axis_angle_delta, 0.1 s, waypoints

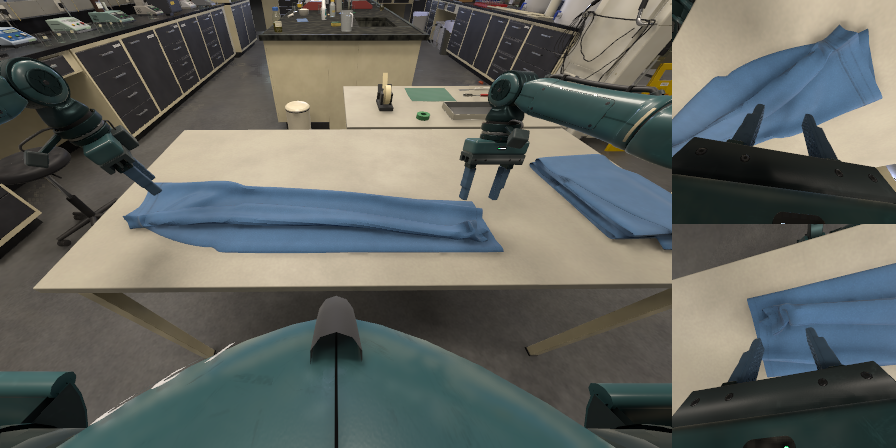R 511 -334 108, -34 1 -94, 0 100 1, 60. L 515 419 139, 14 -18 -97, 76 66 -1, 54. Base. Head 0 48. Camera 108 0 451, 67 0 -74, 0 -100 0

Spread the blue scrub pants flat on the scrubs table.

right position: -0.1 -0.3 -0.9
left position: 1.0 -1.7 -2.0; rotation: 0.16 0.39 -0.91 14.5
base: 0.0 0.0 0.0
head: 0.3 -0.2
